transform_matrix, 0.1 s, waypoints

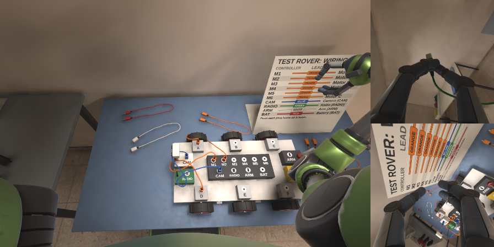R 529 -501 1168, 39 23 -89, -80 -40 -45, 24, tips 0 -22 145, 12 20 147, -12 20 146. L -23 967 1527, -8 100 4, 14 5 -99, 0, tips 0 10 144, 12 5 141, -12 -15 147. Base. Head -1 60. Camera 98 0 1647, 50 -1 -87, -3 -100 0
right matrix: 0.459 -0.799 0.389 0.529 -0.888 -0.396 0.234 -0.501 -0.033 -0.453 -0.891 1.168; gripper: 0.024; thumb: 0.000 -0.022 0.145; index: 0.012 0.020 0.147; middle: -0.012 0.020 0.146
left matrix: 0.986 0.141 -0.084 -0.023 0.077 0.049 0.996 0.967 0.144 -0.989 0.038 1.527; gripper: 0.000; thumb: 0.000 0.010 0.144; index: 0.012 0.005 0.141; middle: -0.012 -0.015 0.147
base: 0.000 0.000 0.000
head: -0.026 1.047

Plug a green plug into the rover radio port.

right matrix: 0.459 -0.802 0.382 0.529 -0.888 -0.395 0.236 -0.502 -0.039 -0.448 -0.893 1.168; gripper: 0.025; thumb: 0.000 -0.021 0.145
left matrix: 0.983 0.111 -0.144 -0.044 0.146 -0.014 0.989 0.995 0.108 -0.994 -0.030 1.528; thumb: 0.000 -0.010 0.133; index: 0.012 0.012 0.137; middle: -0.012 0.012 0.133
base: 0.000 -0.001 -0.001
head: -0.029 1.047
